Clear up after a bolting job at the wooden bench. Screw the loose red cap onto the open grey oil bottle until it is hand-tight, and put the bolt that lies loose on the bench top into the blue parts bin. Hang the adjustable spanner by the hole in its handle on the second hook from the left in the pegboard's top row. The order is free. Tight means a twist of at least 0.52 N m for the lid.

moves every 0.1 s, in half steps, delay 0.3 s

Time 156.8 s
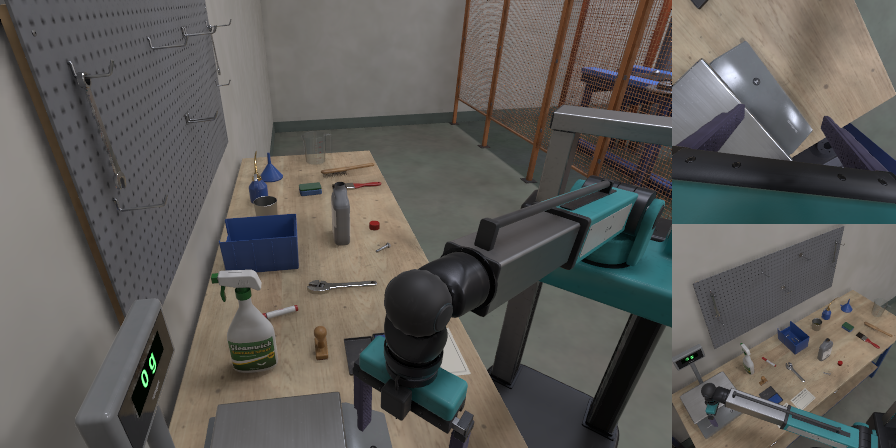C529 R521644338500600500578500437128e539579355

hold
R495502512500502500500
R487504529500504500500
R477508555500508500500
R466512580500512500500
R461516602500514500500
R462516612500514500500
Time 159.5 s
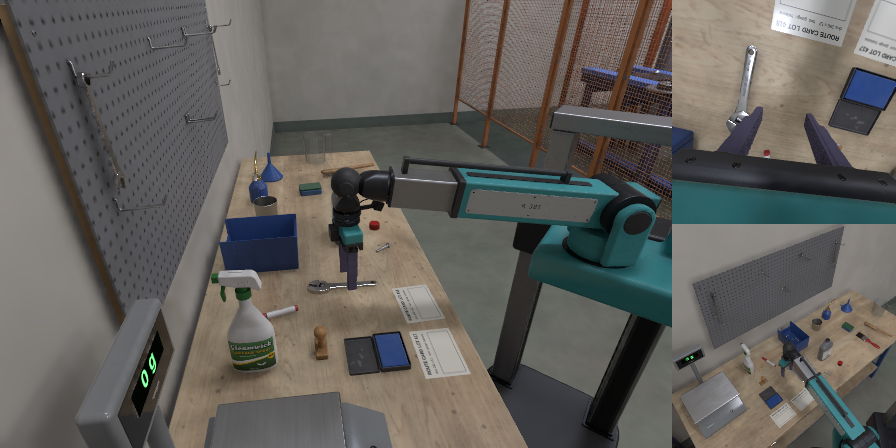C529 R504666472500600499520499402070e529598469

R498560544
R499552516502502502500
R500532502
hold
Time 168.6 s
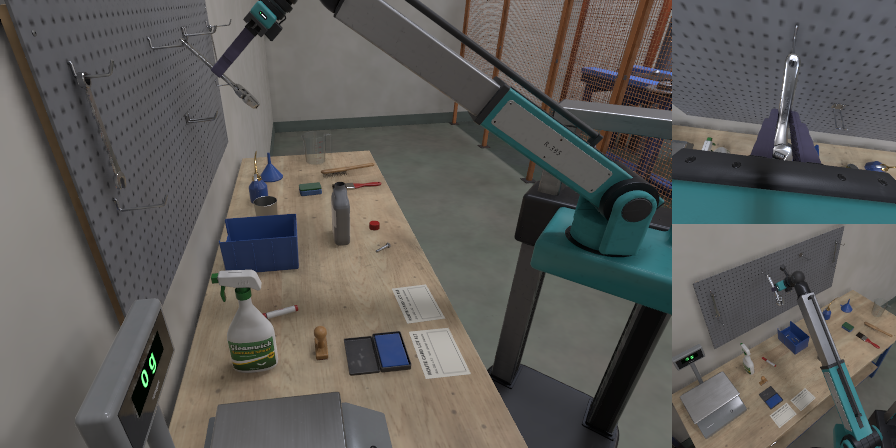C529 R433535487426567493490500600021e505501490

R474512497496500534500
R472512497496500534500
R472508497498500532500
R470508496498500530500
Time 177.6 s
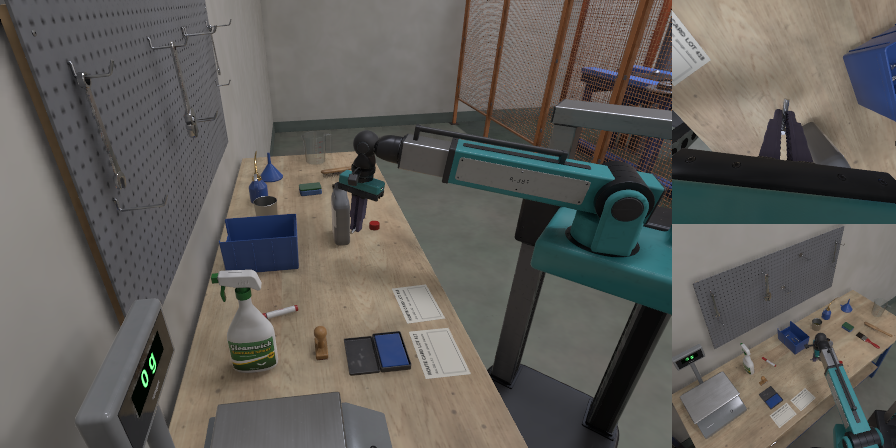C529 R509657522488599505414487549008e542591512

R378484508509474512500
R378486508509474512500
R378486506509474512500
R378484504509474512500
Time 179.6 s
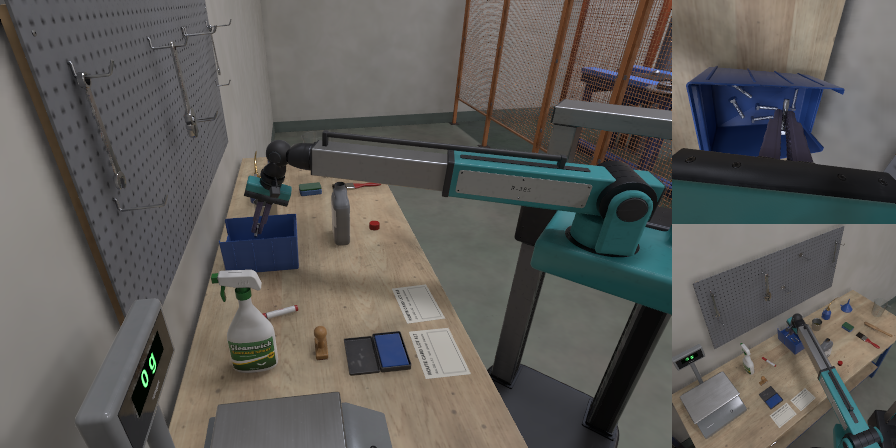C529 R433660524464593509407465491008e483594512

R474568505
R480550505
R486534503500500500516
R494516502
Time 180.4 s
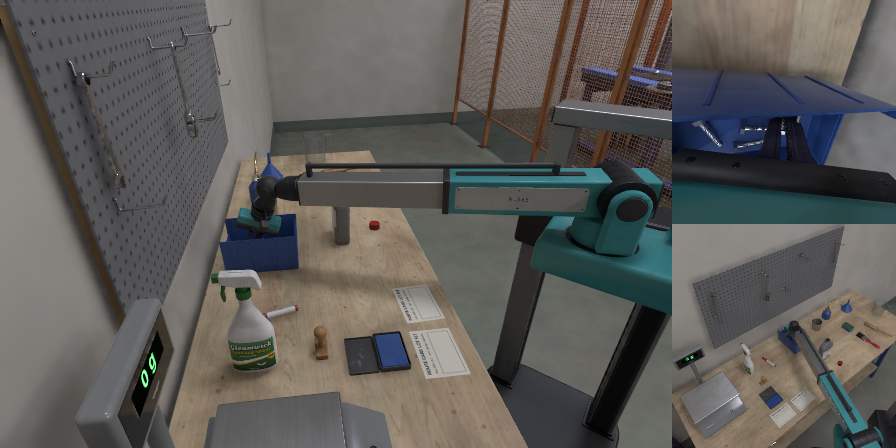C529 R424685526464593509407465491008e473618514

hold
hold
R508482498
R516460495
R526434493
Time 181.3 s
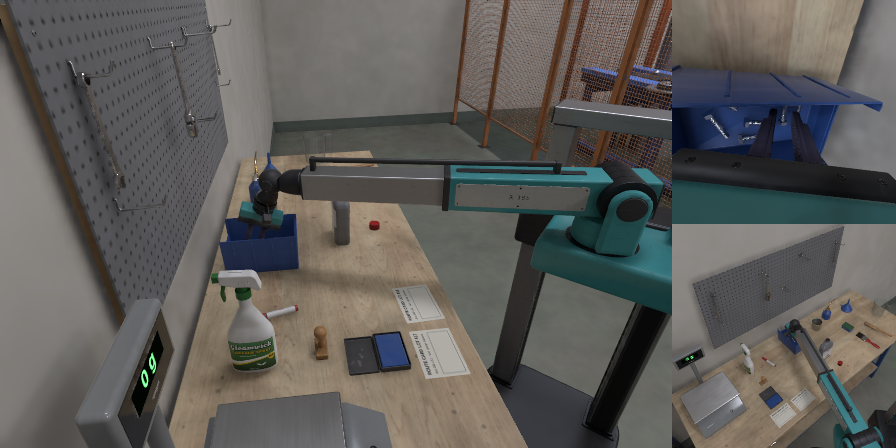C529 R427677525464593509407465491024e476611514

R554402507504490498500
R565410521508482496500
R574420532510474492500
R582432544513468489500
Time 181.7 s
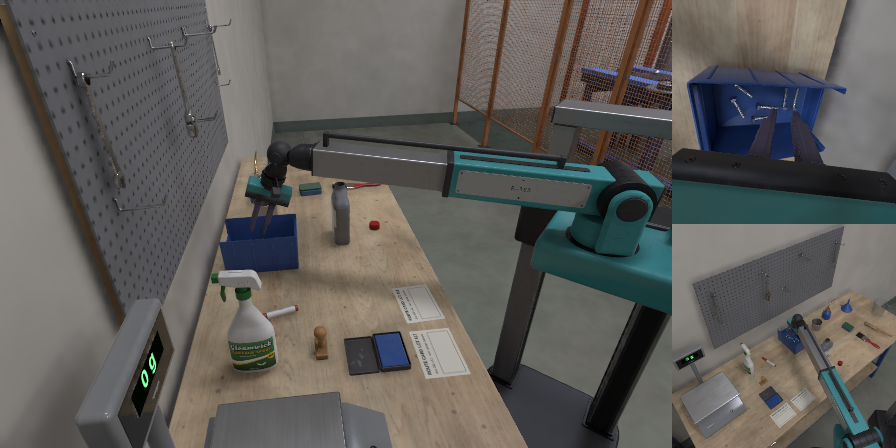C529 R436656524464593509407465490024e485592512

R589442554515462487500
R597452557515456485500
R601456561515452485500
R603460559515450483500
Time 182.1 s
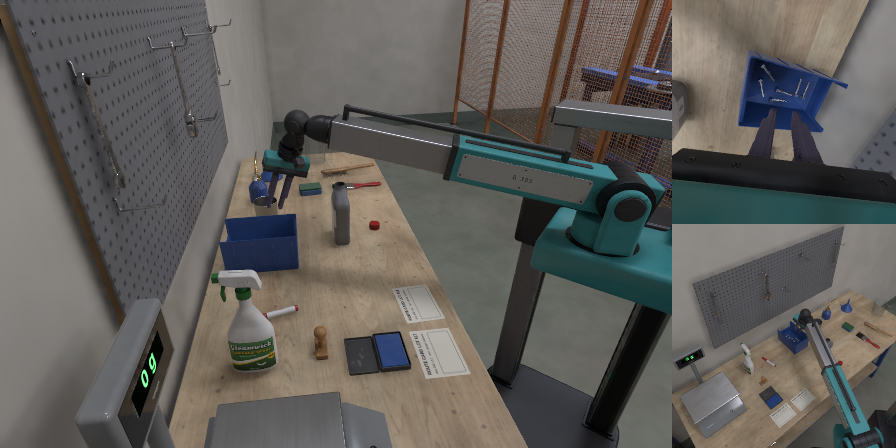C529 R451638531467594510409471471024e498576517

R603460555513450483500
R605460551513448483500
R609460549511448483504
R608464547511446483500
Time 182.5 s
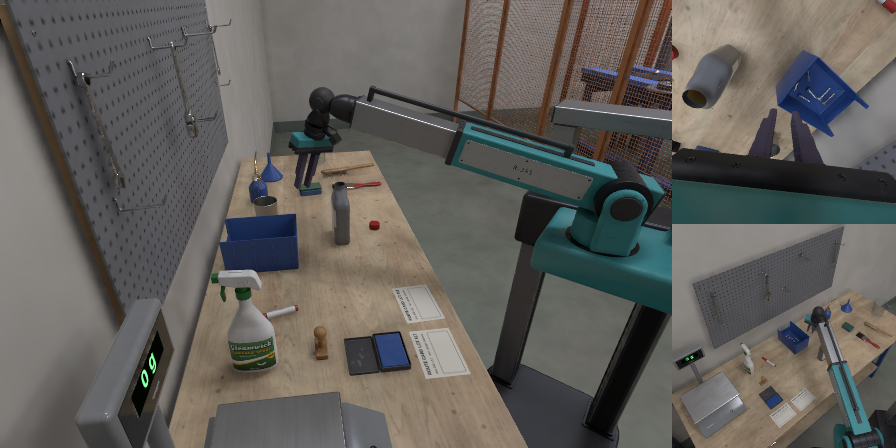C529 R473628543474596510423485438024e514567528

R608476545509442484506
R600498541507438484500
R590522540507436482509
R574550538505436484500
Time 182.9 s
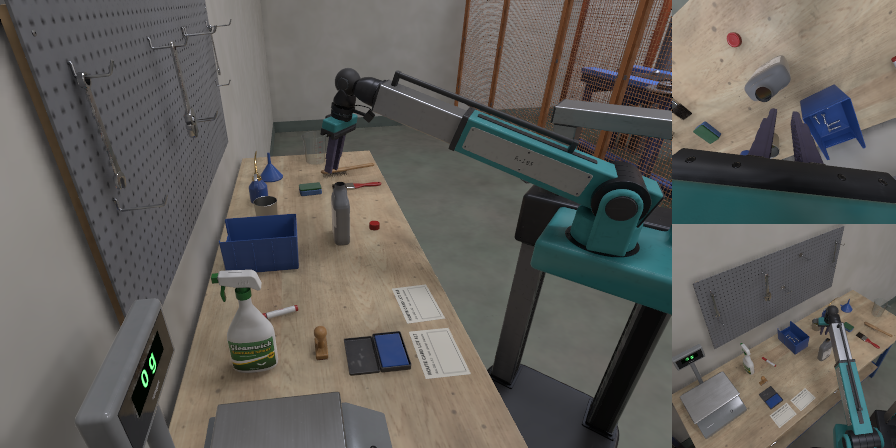C529 R496620554481598509452499413024e531559537

R562574539503436484510
R548594538503438486500
R538606538501440488510
R534612534499442490500
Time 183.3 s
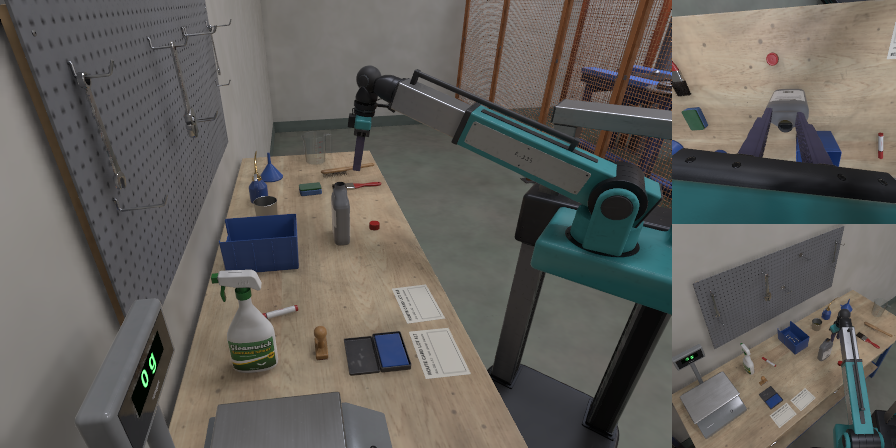C529 R516624563488599506497506400039e544562545

R532610532498444490508
R529606529498448492500
R525602527498454494503
R521596519500466496500
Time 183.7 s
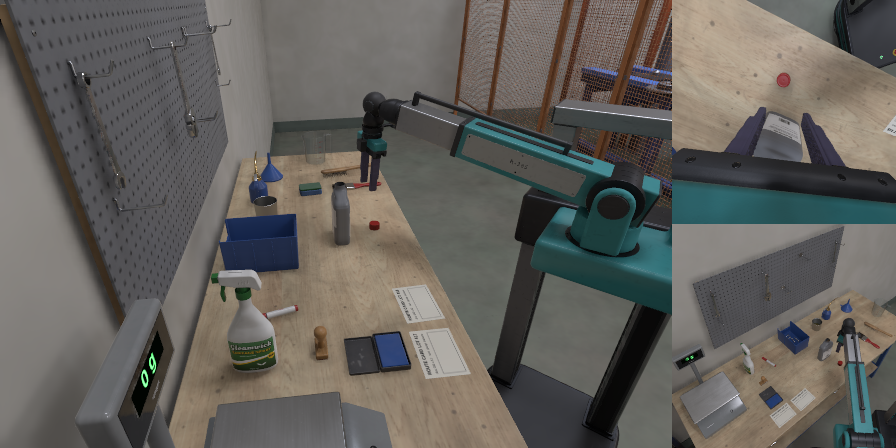C529 R525646571495600503542505409059e548580554

R513586513500478496500
R506568506500490498500
R502548502
R500524498
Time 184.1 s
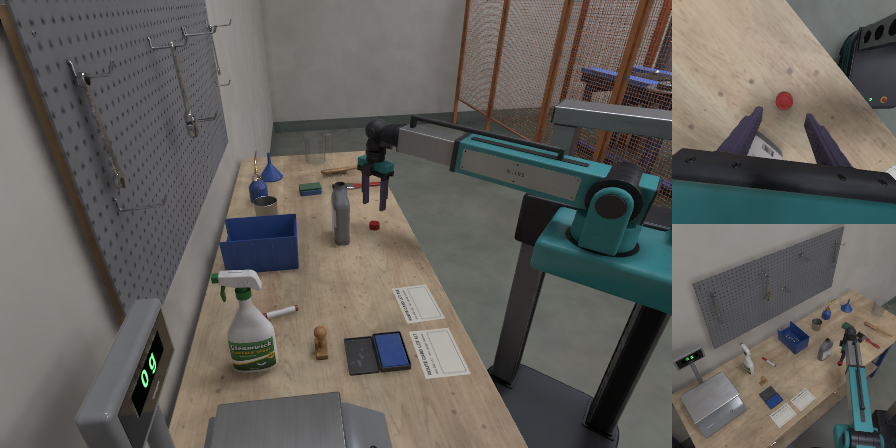C529 R531668576499600500569501428070e551599561

R500506498
hold
hold
R498512500
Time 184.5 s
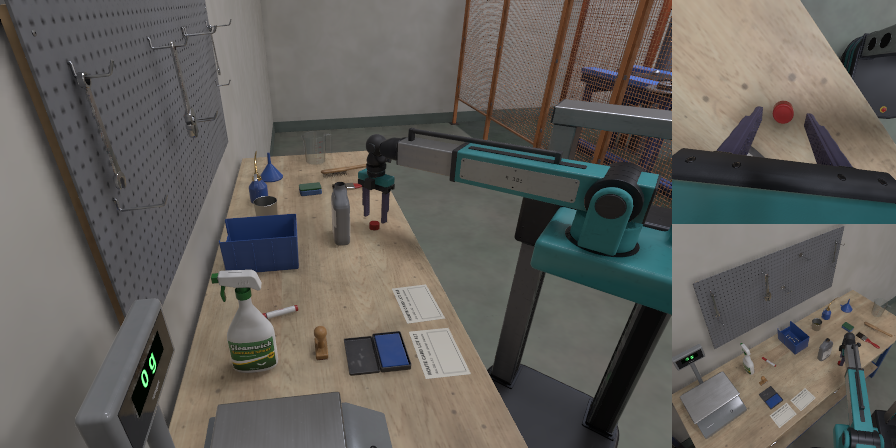C529 R532679577500600500573500431070e551609562

R498526500
R498534500
R498532498
R498524498
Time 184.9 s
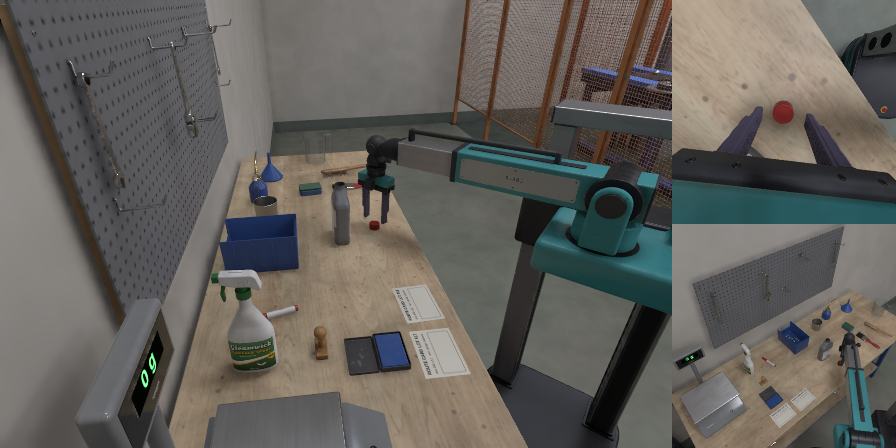C529 R532680577500600500573500431070e551610561

R498516500
hold
hold
R500498500500500500460
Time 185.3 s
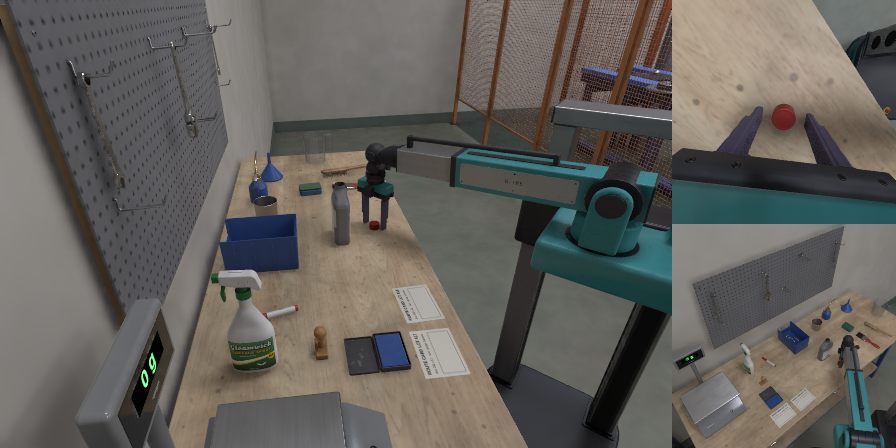C529 R531687577500600500573500431070e550615561

R500500500500500500460
R500500500500500500460
hold
R500500498500500500460
R500500498500500500490
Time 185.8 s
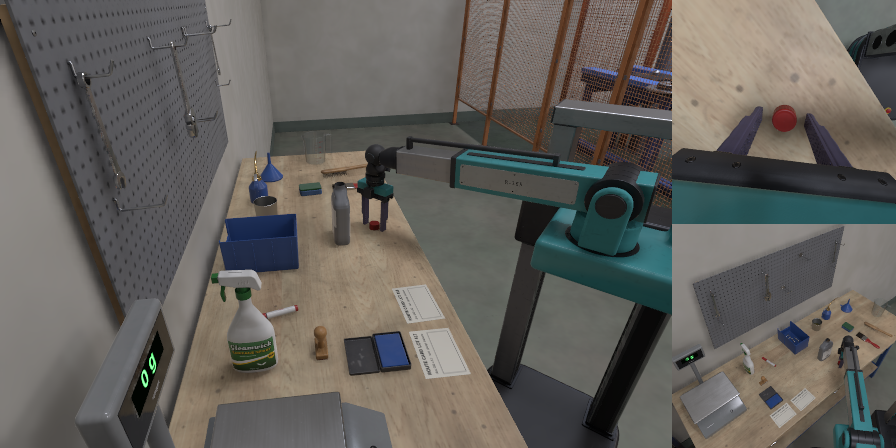C529 R531688577500600500573500431070e550616562

R500500500500500500490
R500500500500500500490
hold
hold
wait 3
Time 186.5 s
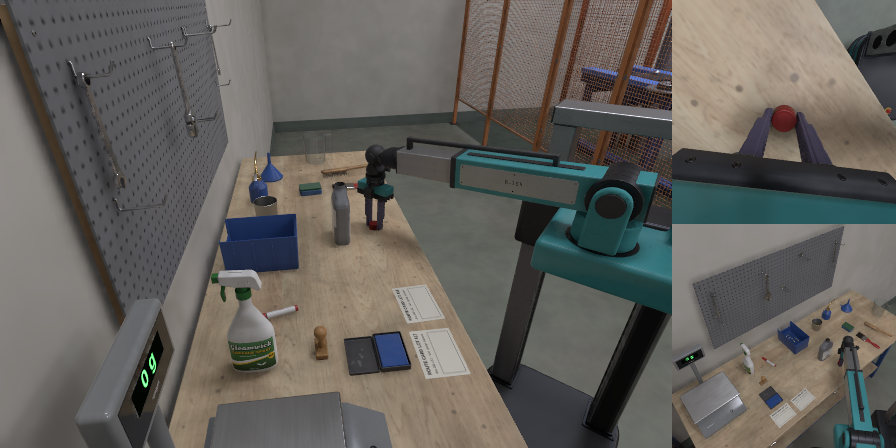C529 R531688577500600500573500431039e550616561

R500480500
R500456500500498500500
R500428500500488500500
R500408500500476500500
R500392500500462500500
R498386498500450500500
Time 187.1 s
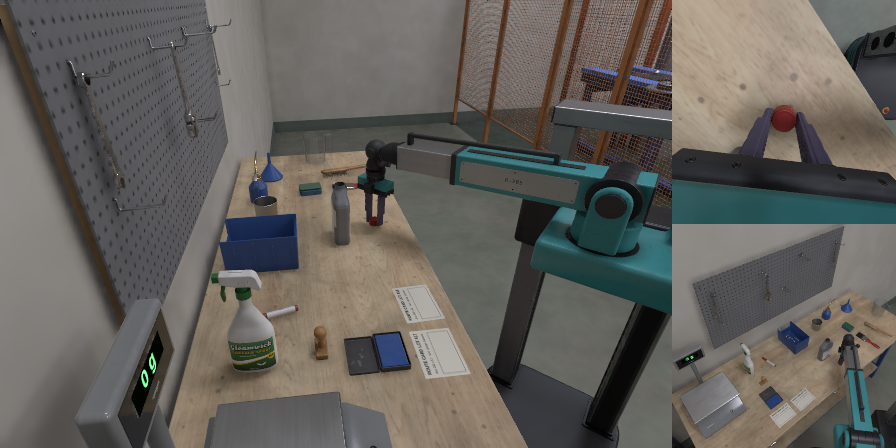C529 R531682577500600500574500432039e551612561

R496386498500440500500
R492390494500436500500
R483402489500434498500
R471416483500434498500
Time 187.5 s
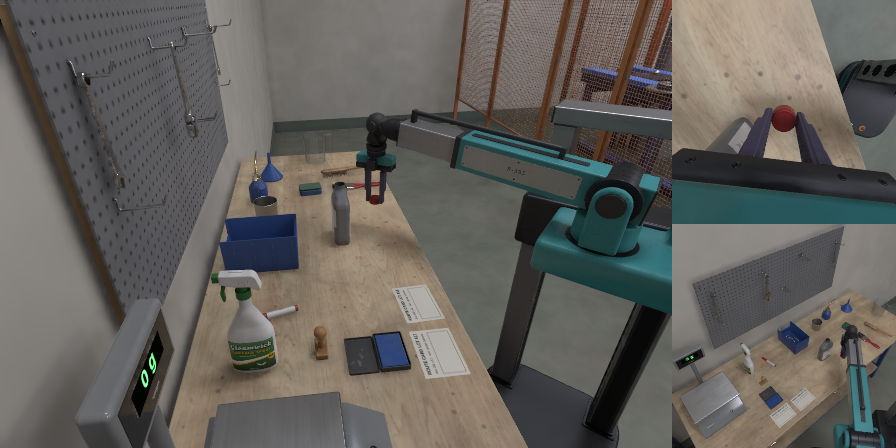C529 R531658577500600500591500458039e551593561

R459432476500434500500
R448446467498434500500
R438460457498434500500
R431470449500436500500
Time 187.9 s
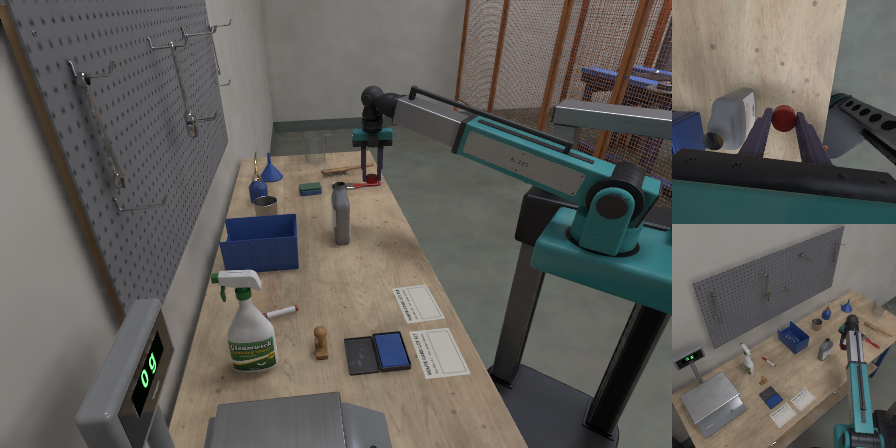C529 R526638574500600500600500506039e547575560

R431478447500440500500
R437482451500444502500
R454490462498458502500
R471496475498474502500
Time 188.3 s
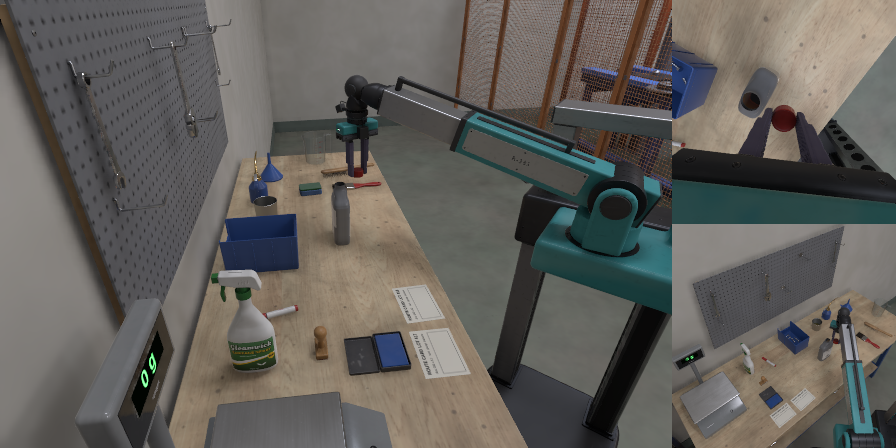C529 R513630565501600500585499552039e535566553

R485500487500486500500
hold
R500500500500500500500
hold
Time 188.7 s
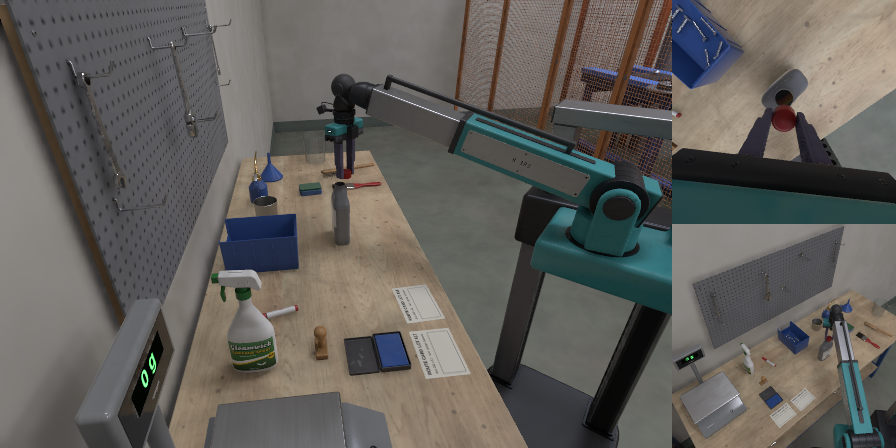C529 R504628558500600500568500574039e526564546

R498500502
R490502508
R483506517
R481508519
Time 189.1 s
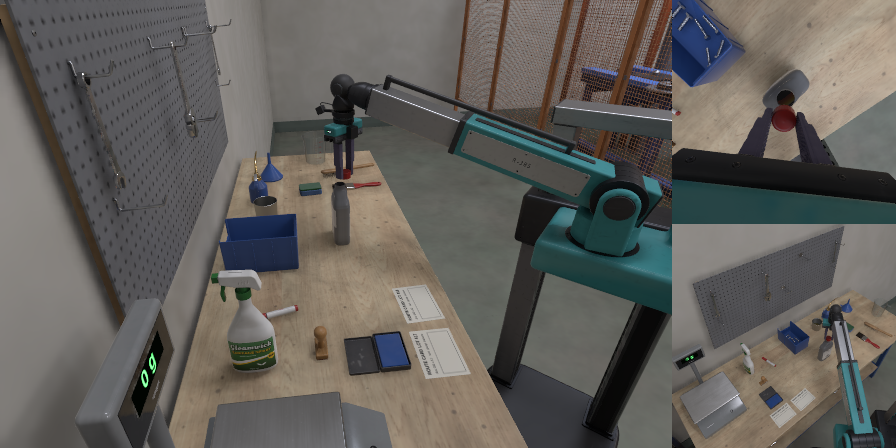C529 R504628558500600500567500574039e525564546

R485508515
R492510508
R498514502
R500518500
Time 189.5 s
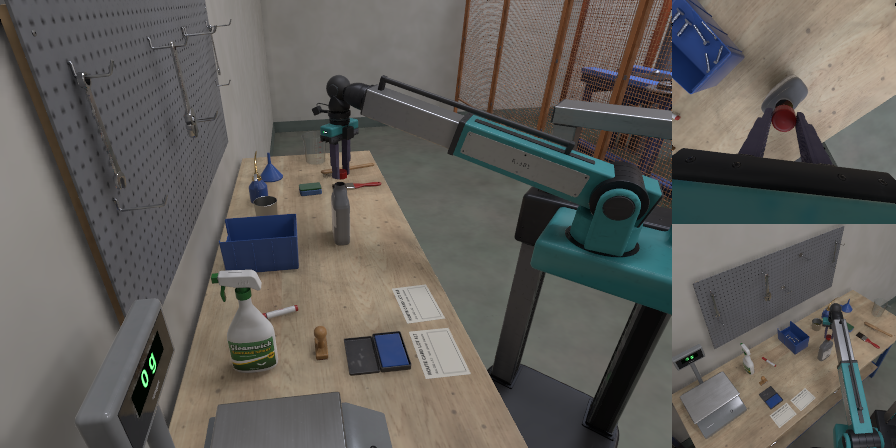C529 R501629561500600500567500574039e522565549

R500522500
R500522500
R500522500
R500514500
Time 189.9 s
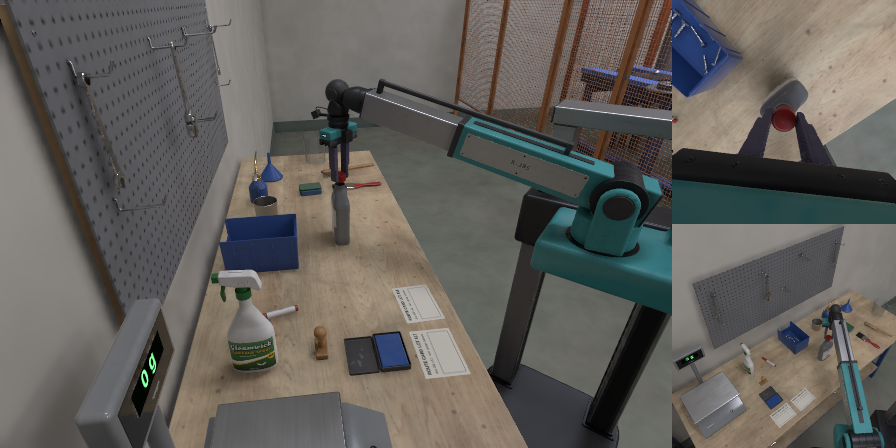C529 R500632561500600500567500574039e521568550

hold
hold
R500502500500502500500
R500508500500514500500
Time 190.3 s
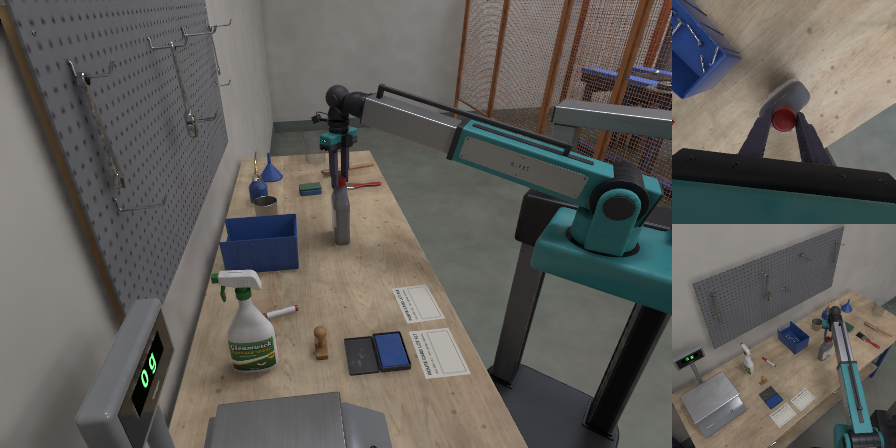C529 R500636561500600500567500574039e521571550

R500512500500528500500
R500518500500544500500
R500524500500556500500
R498528500500562498500
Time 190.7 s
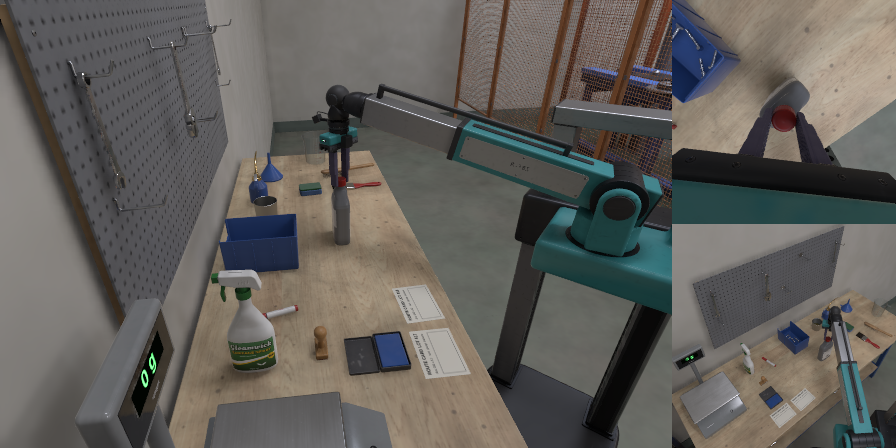C529 R500636561500600500572500569039e521571549

R498530500500562498500
R500530500500562500500
R500532500500564500500
R498532500500564498500
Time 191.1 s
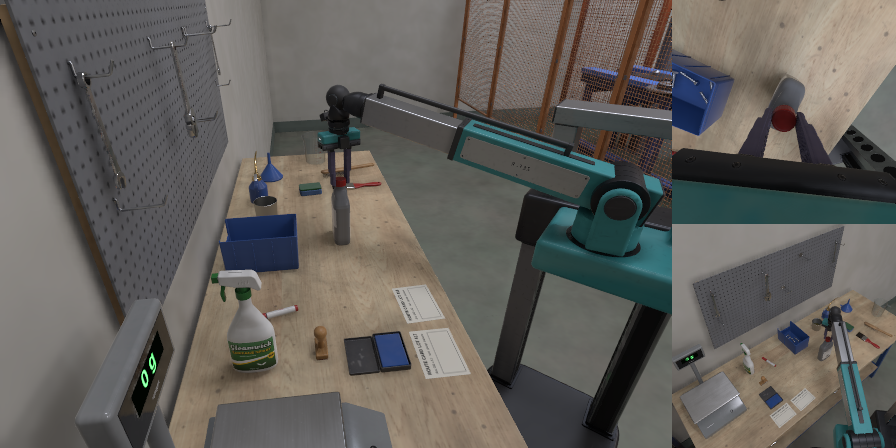C529 R500636561500600500594500535039e521572550

R498532500500562498500
R498534500500562500500
R500534500500564500500
R498534500500564498500
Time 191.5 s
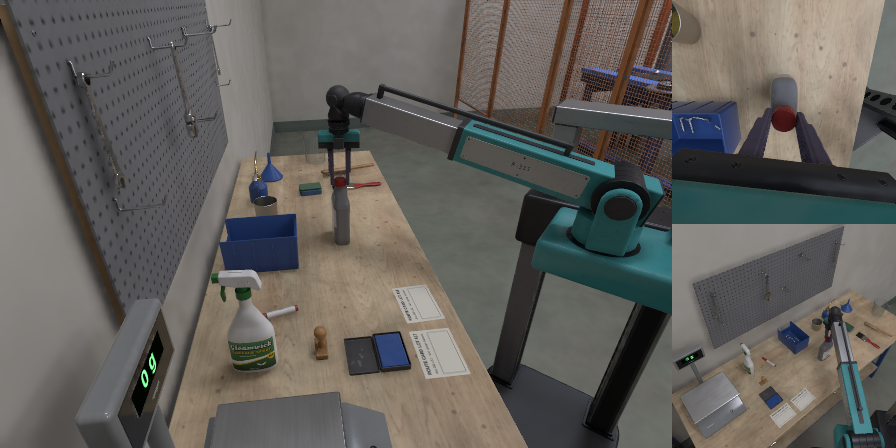C529 R500636561500600500600500490039e521572550

R498532500500562498500
R498534500500562500500
R498534500500562500500
R498534500500562498500
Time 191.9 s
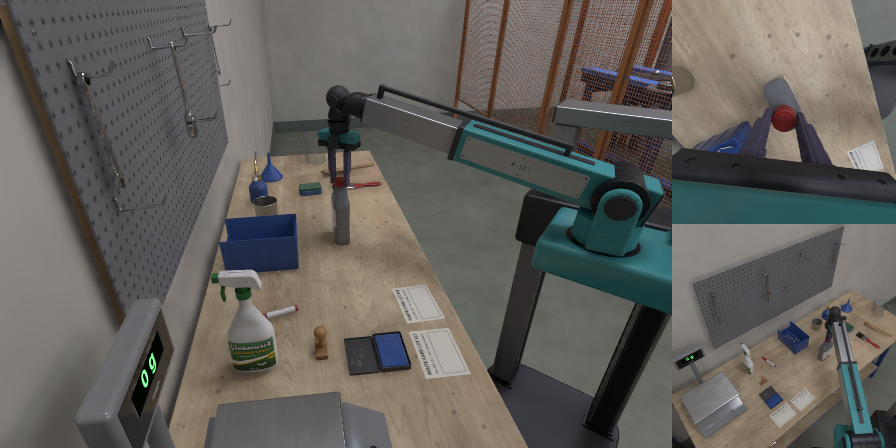C529 R500636561500600500585500447039e521572550

R498534500500564498500
R498534500500564500500
R498534500500562500500
R498534500500562498500
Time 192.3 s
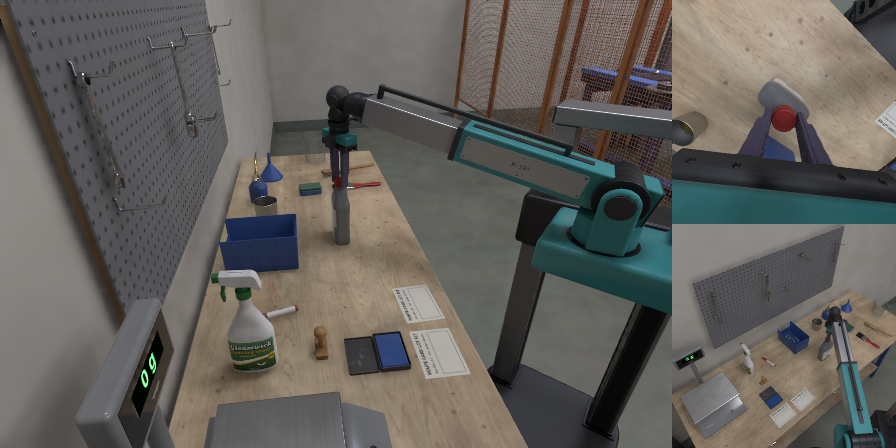C529 R500636561500600500553500415039e521572550

R498534500500564498500
R498534500500564500500
R498534500500562500500
R498536502500562498500
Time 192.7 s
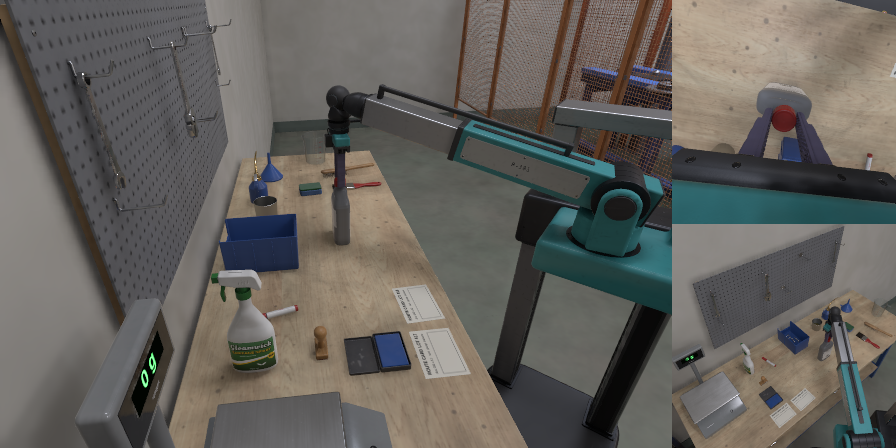C529 R500636561500600500510500400039e521572549

R498536502500564498500
R498536502500564498500
R498536502498562498500
R498536502498562498500
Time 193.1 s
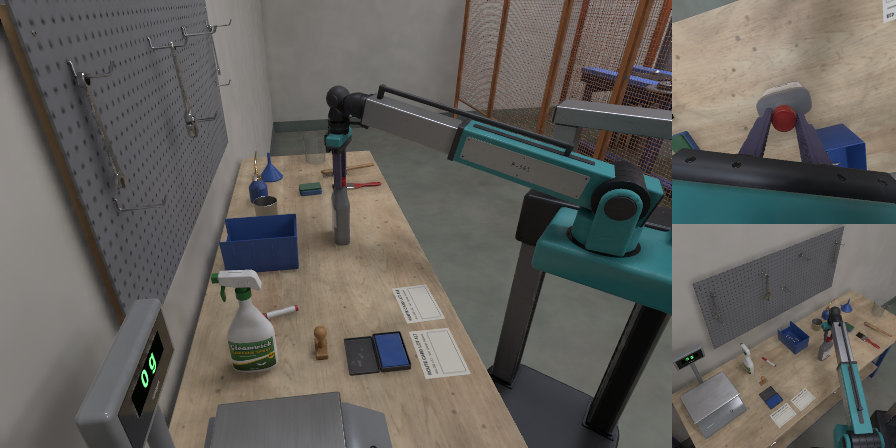C529 R500637561500600500464500407039e521572549

R498536502500564498500
R498536502500558498500
R498536502500542500500
R498536502498528500500
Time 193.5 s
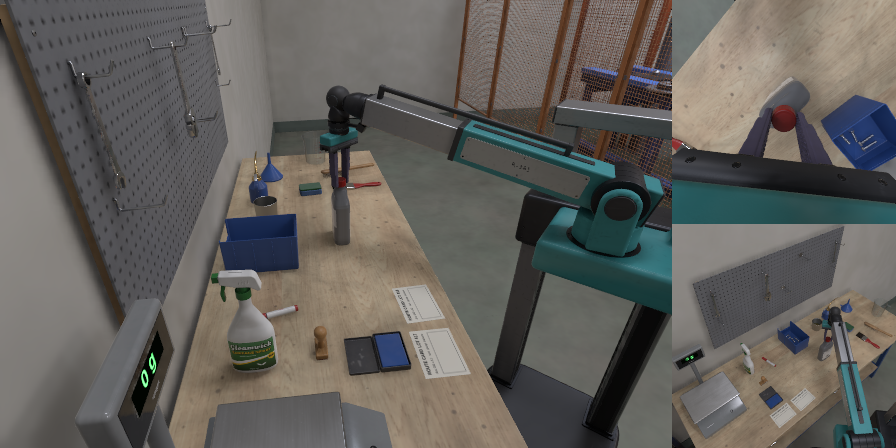C529 R500637561500600500427500432039e521572550

R498538502498524498500
R498538502500522498500
R498536502500522498500
R498536502498522498500
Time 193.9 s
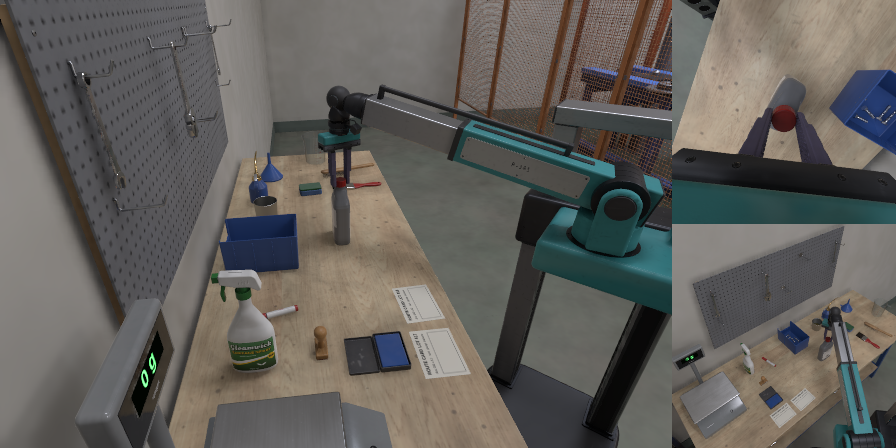C529 R500637561499600500410500456039e521572549

R498538502498520498500
R498538502500520498500
R498538502500522498500
R498536502498516498500
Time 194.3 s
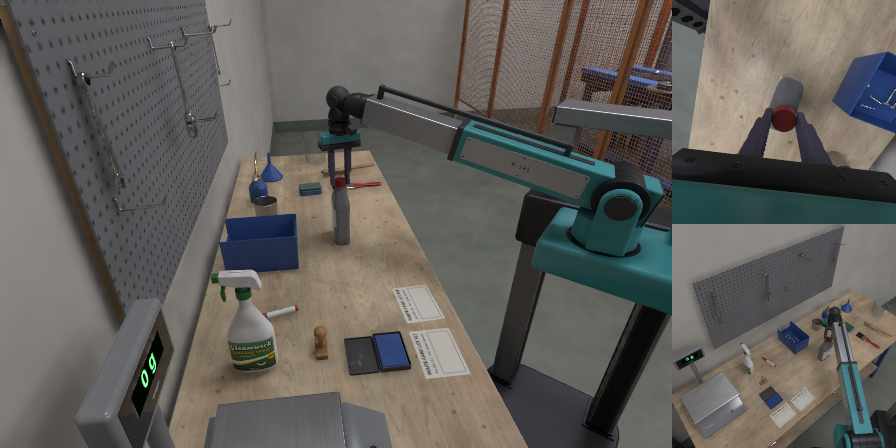C529 R500637561500600500405500470039e521572549

hold
hold
R500540502500506500500
R498542502500510498500
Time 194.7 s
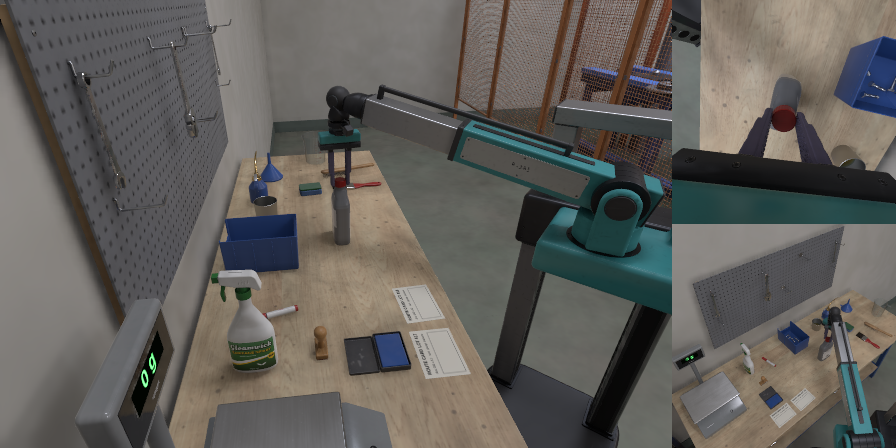C529 R500637561500600500402500482039e521572549

R498544502498522498500
R498544502498538498500
R498544502498560498500
R498544502498578498500
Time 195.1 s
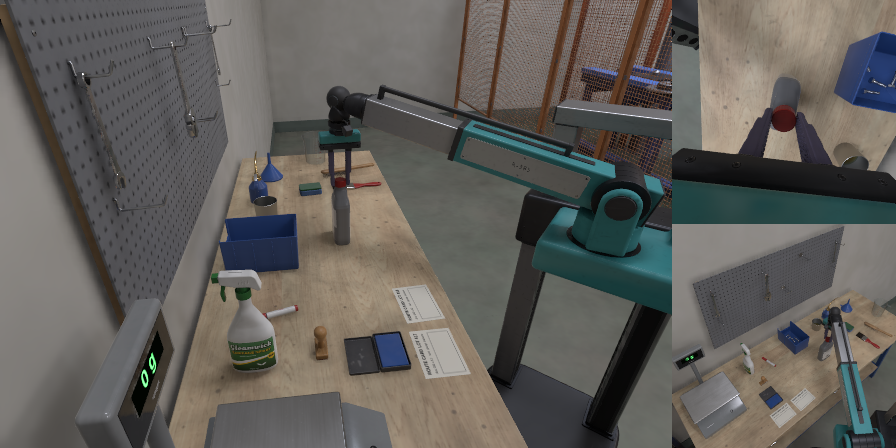C529 R500637561500600501401500487039e521572549

R498544502498586498500
R498544502498590498500
R500544502498586498500
R498542500498556500500
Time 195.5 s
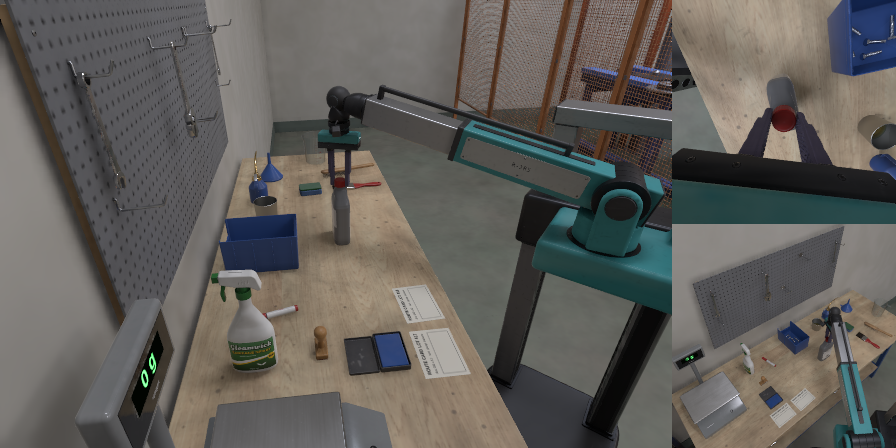C529 R500637561499600501406499533039e521572549

R498540500498524498500
hold
hold
R498540498500506500500
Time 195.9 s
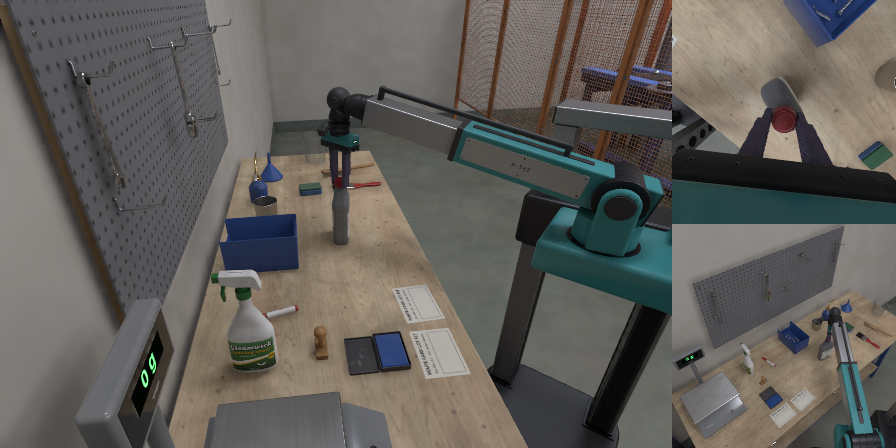C529 R500638562499600500431499572039e521573550

R498540498500510500500
R496540498498524498500
R496542498498534498500
R496540498498526500500
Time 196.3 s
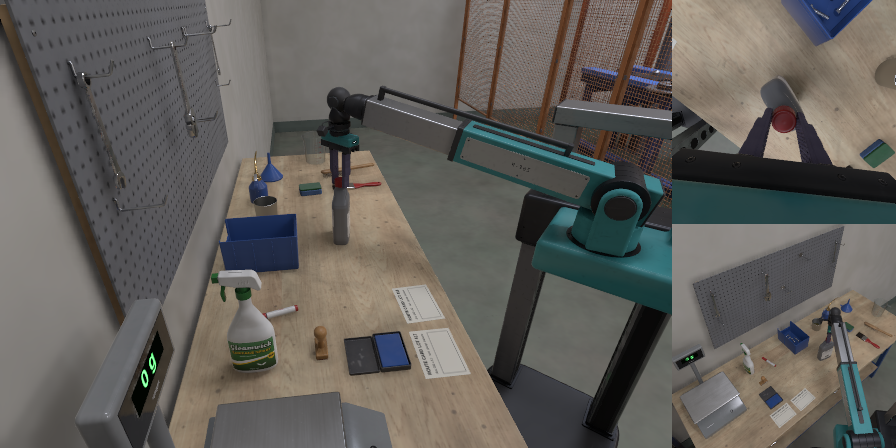C529 R501638562499600501432499573039e521573549

hold
hold
R496528500
R496520500500502498500
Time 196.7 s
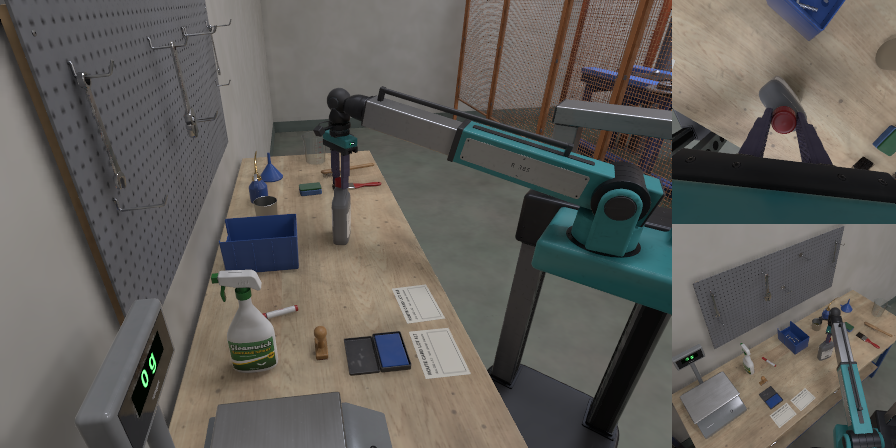C529 R501638562500600500444499583039e521573549

R496510500
R496504500498500500532
R498502500
R498502498500500500500
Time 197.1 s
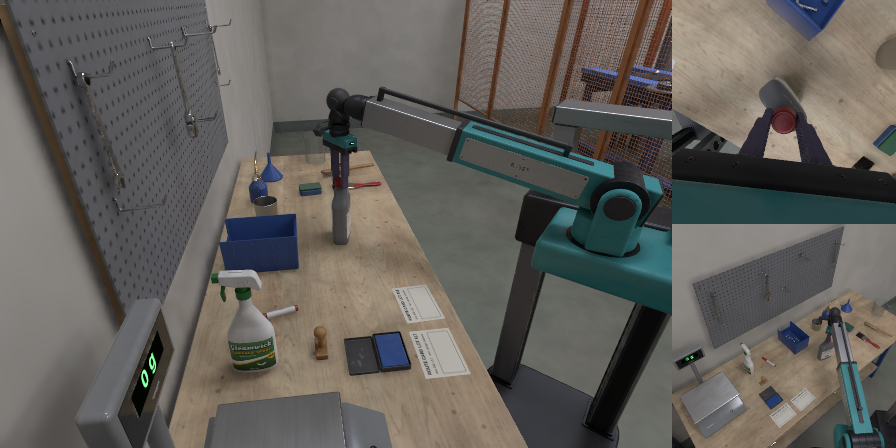C529 R500638562500600500444500583038e521573549

hold
hold
hold
R500498500
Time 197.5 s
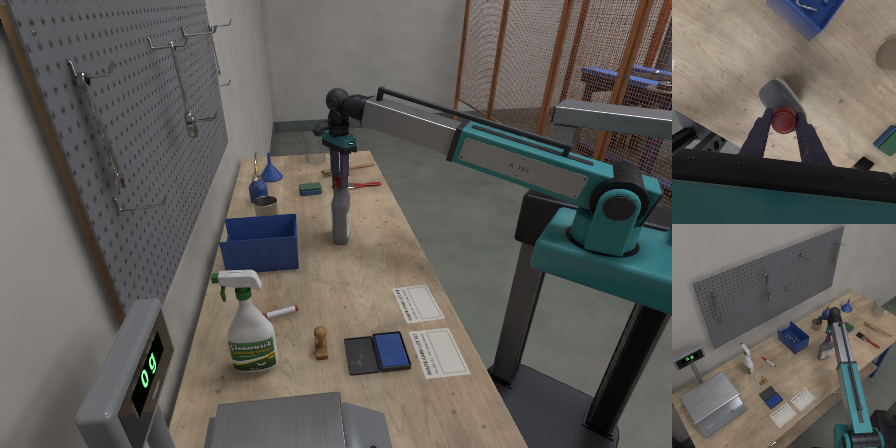C529 R500638561500600500444500583049e521573549

R500484500
R500466500
R500446500
R500436500
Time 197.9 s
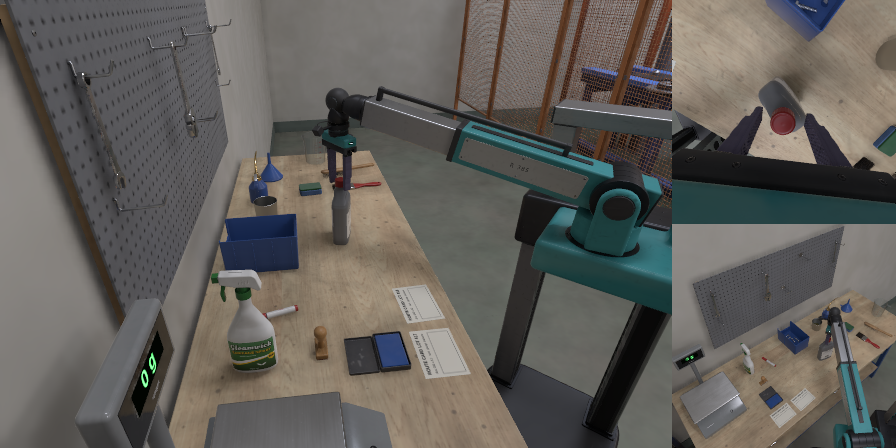C529 R500638561500600500444500583070e521573549

R500440500
R500452500
R500472500
hold
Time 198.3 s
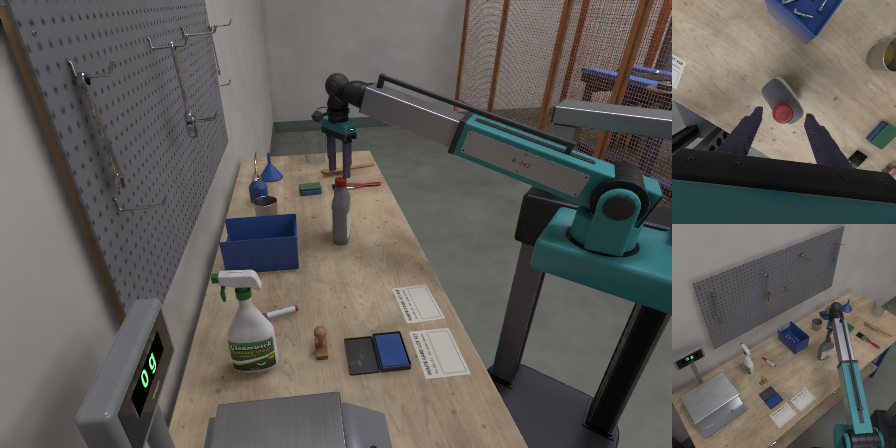C529 R500626562500600500444500583070e521564550

hold
hold
hold
hold
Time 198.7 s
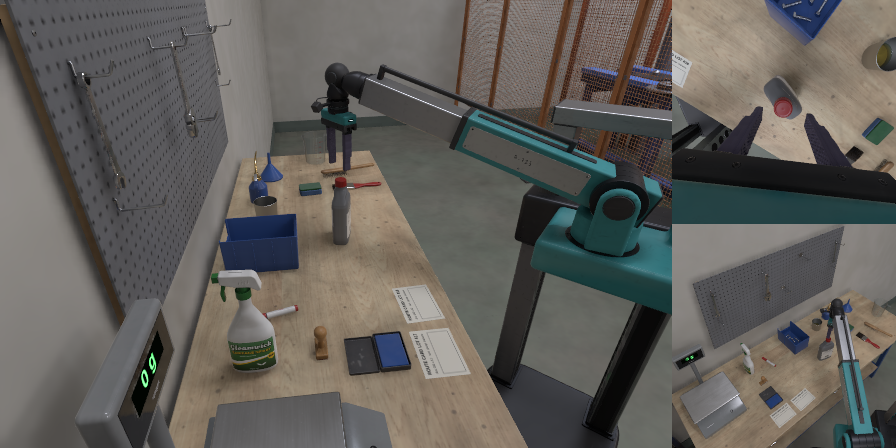C529 R500621562500600500444500583070e521558550

hold
hold
hold
hold
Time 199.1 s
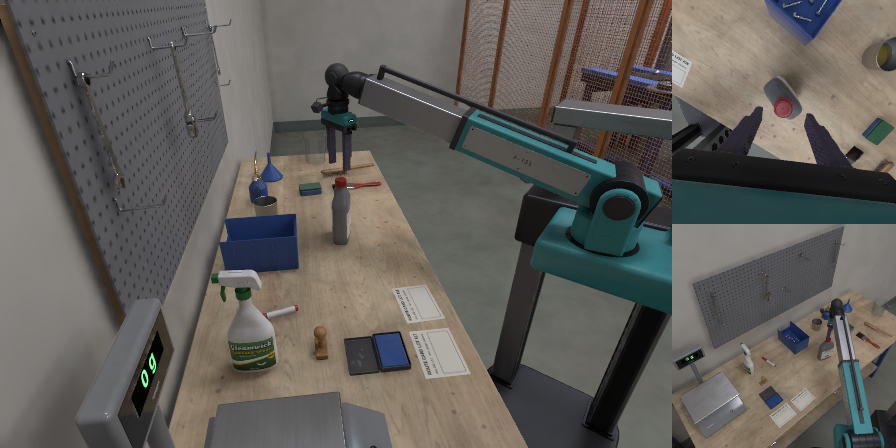C529 R500621562500600500444500583070e521558550

hold
hold
hold
hold
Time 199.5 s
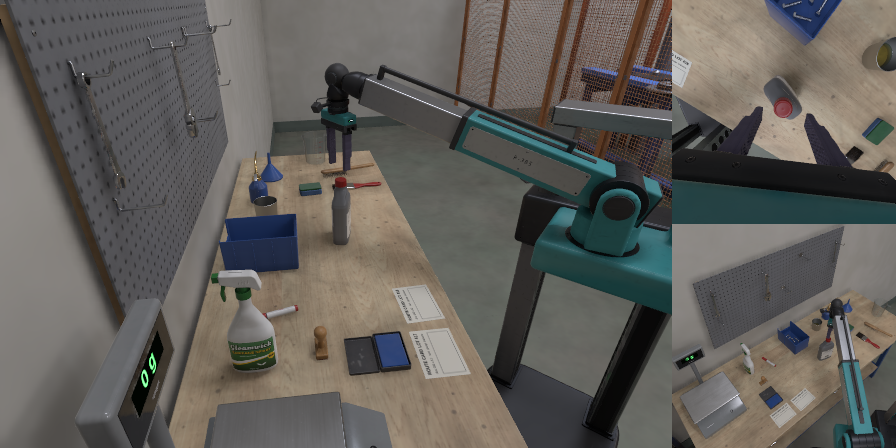C529 R500621562500600500444500583070e521558550

done
